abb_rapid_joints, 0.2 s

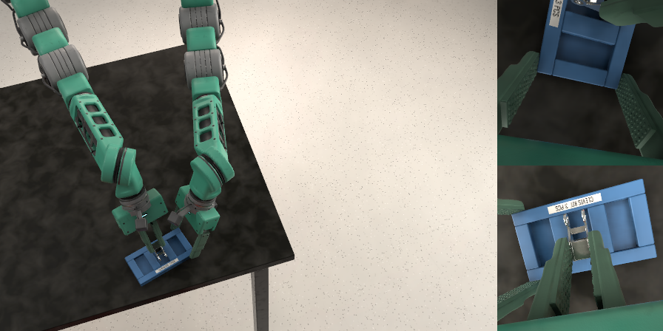R joints -25 54 24 22 156 87 -29, 707 102 35, 40 22 -89, 48 -88 0, 19. L joints 1 36 36 33 163 116 82, 680 166 17, 19 -36 -91, -88 -48 0, 83. Torso joints 71. Base. Camera 1412 299 1330, -58 2 -81, 8 100 -3
T_ROB_R: MoveAbsJ [-25.0,54.3,23.6,22.2,156.4,87.1,-29.3], vmax, fine, tool0;
T_ROB_R: g_MoveTo 18.6;
T_ROB_L: MoveAbsJ [1.5,36.3,36.5,33.2,162.6,115.8,82.4], vmax, fine, tool0;
T_ROB_L: g_MoveTo 83.3;
Set_torso [71.1];
Set_base [0.0,0.0,0.0];

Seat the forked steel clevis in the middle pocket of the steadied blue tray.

T_ROB_R: MoveAbsJ [-25.0,54.0,23.1,22.3,156.7,86.3,-29.0], vmax, fine, tool0;
T_ROB_R: g_MoveTo 1.2;
T_ROB_L: g_MoveTo 73.8;
Set_base [0.1,0.0,0.0];
